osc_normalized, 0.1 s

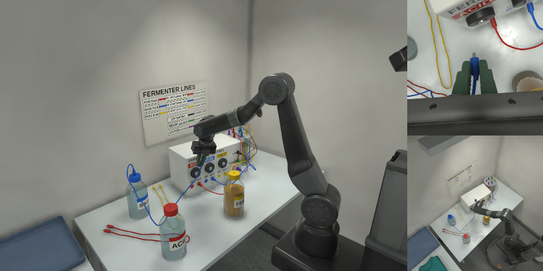R 623 68 1000, 30 3 -95, -40 -90 -16, 12. Base. Camera -205 795 1537, 70 -64 -33, -68 -73 -3

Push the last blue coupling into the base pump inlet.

[-0.033, -0.094, 0.010, 0.070, -0.030, 0.065, 0.99, 0.000, 0.000, 0.000]
